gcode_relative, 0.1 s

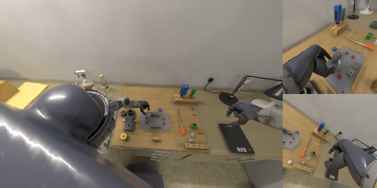R 520 -127 406, 0 0 -100, 86 50 0, 17, tips 15 24 125, 15 69 126, 6 43 74, -10 40 66, -22 40 59. L 437 284 126, 5 -49 -87, -99 -11 0, 17, tips 15 -24 124, 15 -69 126, 6 -44 74, -10 -40 66, -21 -39 59. Base. Head 40 50. Camera 93 51 839, 49 41 -77, 64 -76 0

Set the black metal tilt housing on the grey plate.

T1 G91 G1 X0.0 Y0.0 Z0.0 A0.0 B0.0 C0.0 S16.6
T2 G91 G1 X-4.1 Y3.9 Z-1.9 A1.3 B-0.1 C-2.5 S17.3
